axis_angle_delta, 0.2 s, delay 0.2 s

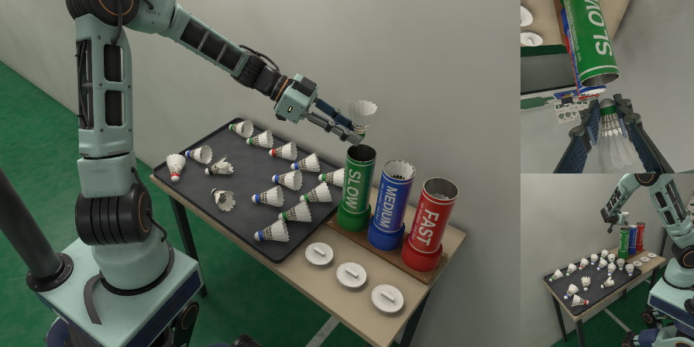R 510 -241 296, 19 -88 -44, 98 21 0, 25. Camera -214 -517 845, 60 46 -66, 56 -82 -6

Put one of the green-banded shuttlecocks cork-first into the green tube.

position: -0.2 -1.0 -2.3; rotation: -0.99 -0.02 0.17 0.2; gripper: 2.1
